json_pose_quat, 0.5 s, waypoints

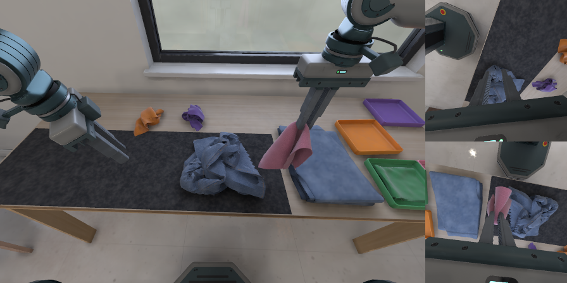R 465 -236 327, 0 0 -100, 0 100 0, 10. L 409 237 277, 13 -23 -97, 87 50 0, 28. Base. Head 0 49. Camera 133 0 638, 66 0 -75, 0 -100 0
{"right": {"position": [0.465, -0.236, 0.327], "rotation": [0.001, -0.002, -1.000, 0.000], "gripper": 0.010}, "left": {"position": [0.409, 0.237, 0.277], "rotation": [0.114, 0.497, 0.857, -0.067], "gripper": 0.028}, "base": [0.000, 0.000, 0.000], "head": [0.000, 0.851]}

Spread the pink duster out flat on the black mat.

{"right": {"rotation": [0.001, -0.001, -1.000, 0.000], "gripper": 0.005}, "left": {"position": [0.408, 0.237, 0.277]}, "base": [-0.003, -0.165, 0.008]}
